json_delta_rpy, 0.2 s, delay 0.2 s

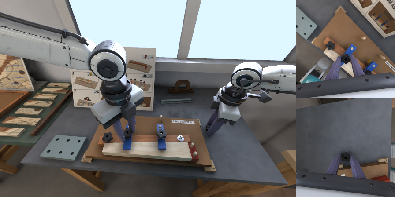R 432 -257 21, 0 0 -100, -94 33 0, 35. L 358 83 89, 0 0 -100, 76 -65 0, 35. Base. Camera 153 3 440, 74 3 -67, 3 -100 0

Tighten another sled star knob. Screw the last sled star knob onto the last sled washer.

{"right": {"position": {"x": 0.0, "y": -0.1, "z": 11.9}, "grip": 0.00}, "left": {"grip": 0.22}}
